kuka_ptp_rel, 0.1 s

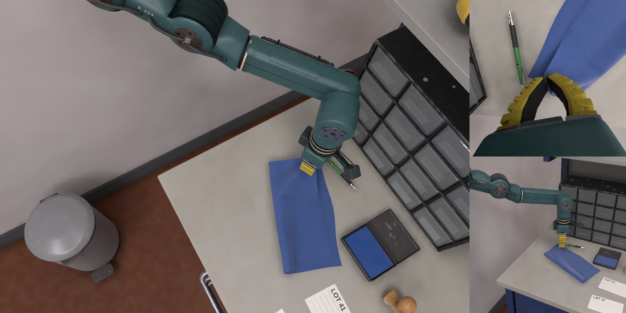R joints -43 9 47 24 0 -80 19, 371 266 39, -1 0 -100, 41 -91 0, 2. Torso joints 464. Camera 567 -57 863, -34 20 -92, 49 87 1

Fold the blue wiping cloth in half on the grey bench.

PTP_REL {A1 -0.13, A2 0.40, A3 -1.07, A4 -0.32, A5 0.08, A6 1.10, A7 0.77}
GRIP(5.2)
